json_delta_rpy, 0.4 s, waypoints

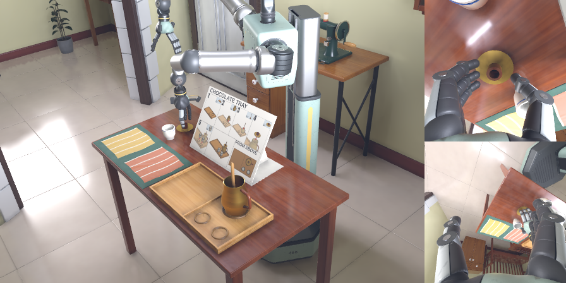R 511 -368 1079, 9 15 -98, -86 50 0, 126, tips 0 -75 145, 23 74 147, 0 74 147, -23 74 147. L 472 -65 808, -1 -1 -100, 23 97 -1, 56, tips 0 38 145, 23 -36 147, 0 -36 147, -23 -36 147. Base. Camera 545 1859 1883, -9 -84 -53, -99 15 -8

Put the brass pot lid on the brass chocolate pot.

{"right": {"position": {"x": 0.1, "y": -0.3, "z": -0.1}}, "left": {"position": {"x": 0.1, "y": -1.9, "z": -15.9}, "rotation": {"roll": 0.0, "pitch": 0.0, "yaw": -0.1}, "grip": 0.38, "thumb": {"thumb_x": 0.0, "thumb_y": -4.9, "thumb_z": 0.0}, "index": {"index_x": 0.0, "index_y": 3.8, "index_z": 0.0}, "middle": {"middle_x": 0.0, "middle_y": 3.8, "middle_z": 0.0}, "ring": {"ring_x": 0.0, "ring_y": 3.2, "ring_z": -1.0}}, "base": {"forward": 0.0, "left": -0.1, "turn_left": 0.0}}
